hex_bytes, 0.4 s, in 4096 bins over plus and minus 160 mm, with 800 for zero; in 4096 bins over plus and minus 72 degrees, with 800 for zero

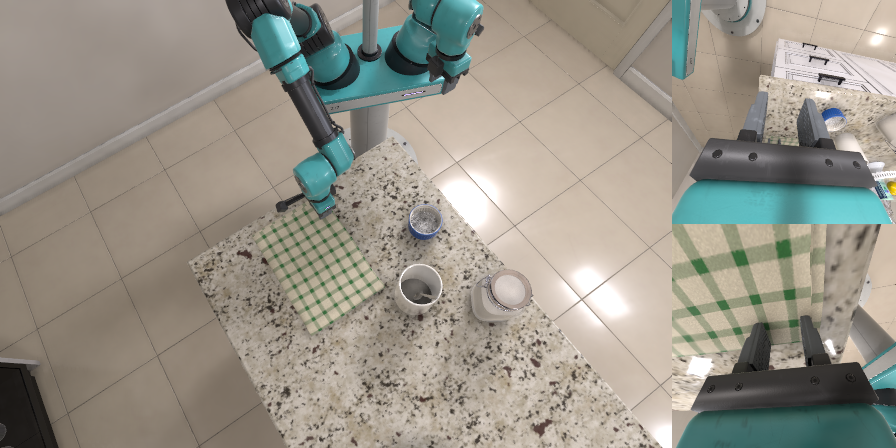R -102 1051 472, -1 100 1, -55 -1 84, 39. L 224 842 719, 1 100 0, 55 -1 -84, 39. Camera 1072, -5 93 37, 100 6 0

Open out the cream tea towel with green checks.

80980081C800800800955800801800800800800970
